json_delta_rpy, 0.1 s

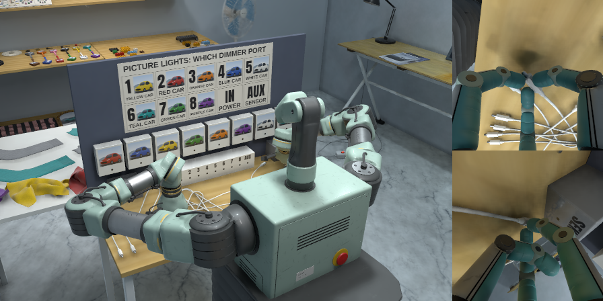R 626 -460 24, 47 -48 -74, 52 -54 67, 14, tips 0 27 99, 8 3 148, -8 3 149. L 434 138 26, 0 0 -100, 67 75 0, 12, tips 0 16 132, 11 -6 132, -12 -7 132. Base. Camera -626 583 924, 76 -45 -47, -51 -86 0

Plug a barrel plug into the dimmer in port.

{"right": {"grip": 0.15, "middle": {"middle_x": -1.2, "middle_y": -0.5, "middle_z": -0.1}}, "left": {"grip": 0.00}}
